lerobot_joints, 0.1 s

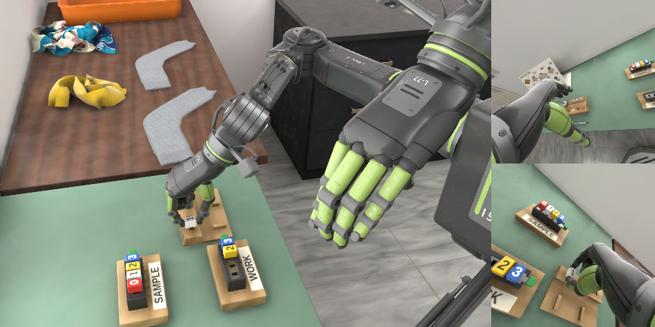R joints 123 84 -123 120 60 -68 62, 442 -404 44, 0 0 -100, 94 -34 0, 7, tips 15 33 124, 15 64 125, 6 44 71, -10 40 64, -21 40 57. L joints 126 8 -75 84 88 -105 75, 425 -40 344, 0 0 -100, -100 0 0, 96, tips 15 12 123, 21 -106 124, 4 -106 125, -13 -107 122, -28 -104 102. Torso joints 255. Base. Camera 731 193 649, -46 -67 -59, -83 56 1
{"right_j1.pos": 122.7, "right_j2.pos": 83.9, "right_j3.pos": -123.2, "right_j4.pos": 120.4, "right_j5.pos": 60.0, "right_j6.pos": -68.4, "right_j7.pos": 62.4, "right_grip.pos": 7, "right_thumb_x.pos": 14.8, "right_thumb_y.pos": 32.5, "right_thumb_z.pos": 123.6, "right_index_x.pos": 15.1, "right_index_y.pos": 64.5, "right_index_z.pos": 124.7, "right_middle_x.pos": 6.5, "right_middle_y.pos": 43.9, "right_middle_z.pos": 71.3, "right_ring_x.pos": -9.7, "right_ring_y.pos": 40.1, "right_ring_z.pos": 63.6, "right_little_x.pos": -20.9, "right_little_y.pos": 39.8, "right_little_z.pos": 57.2, "left_j1.pos": 126.2, "left_j2.pos": 8.3, "left_j3.pos": -74.5, "left_j4.pos": 84.1, "left_j5.pos": 87.6, "left_j6.pos": -105.2, "left_j7.pos": 75.3, "left_grip.pos": 100, "left_thumb_x.pos": 15.0, "left_thumb_y.pos": 12.0, "left_thumb_z.pos": 123.1, "left_index_x.pos": 21.1, "left_index_y.pos": -105.7, "left_index_z.pos": 124.2, "left_middle_x.pos": 4.0, "left_middle_y.pos": -106.2, "left_middle_z.pos": 125.3, "left_ring_x.pos": -12.6, "left_ring_y.pos": -106.9, "left_ring_z.pos": 121.5, "left_little_x.pos": -28.2, "left_little_y.pos": -104.4, "left_little_z.pos": 102.2, "t1.pos": 254.8, "forward.pos": 0.0, "left.pos": 0.0, "turn_left.pos": 0.0}

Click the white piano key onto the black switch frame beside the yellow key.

{"right_j1.pos": 122.9, "right_j2.pos": 84.0, "right_j3.pos": -123.0, "right_j4.pos": 120.3, "right_j5.pos": 60.2, "right_j6.pos": -68.6, "right_j7.pos": 62.2, "right_grip.pos": 0, "right_thumb_x.pos": 15.7, "right_thumb_y.pos": 44.4, "right_thumb_z.pos": 119.7, "right_index_x.pos": 16.9, "right_index_y.pos": 52.5, "right_index_z.pos": 121.5, "right_middle_x.pos": 6.5, "right_middle_y.pos": 43.9, "right_middle_z.pos": 68.3, "right_ring_x.pos": -9.7, "right_ring_y.pos": 40.2, "right_ring_z.pos": 61.4, "right_little_x.pos": -20.4, "right_little_y.pos": 40.0, "right_little_z.pos": 56.0, "left_j1.pos": 126.2, "left_j2.pos": 8.3, "left_j3.pos": -74.5, "left_j4.pos": 84.1, "left_j5.pos": 87.6, "left_j6.pos": -105.2, "left_j7.pos": 75.3, "left_grip.pos": 100, "left_thumb_x.pos": 15.0, "left_thumb_y.pos": 12.0, "left_thumb_z.pos": 123.1, "left_index_x.pos": 21.1, "left_index_y.pos": -105.6, "left_index_z.pos": 124.2, "left_middle_x.pos": 4.0, "left_middle_y.pos": -106.2, "left_middle_z.pos": 125.3, "left_ring_x.pos": -12.6, "left_ring_y.pos": -106.9, "left_ring_z.pos": 121.5, "left_little_x.pos": -28.2, "left_little_y.pos": -104.4, "left_little_z.pos": 102.2, "t1.pos": 254.9, "forward.pos": -0.2, "left.pos": 0.0, "turn_left.pos": 0.0}
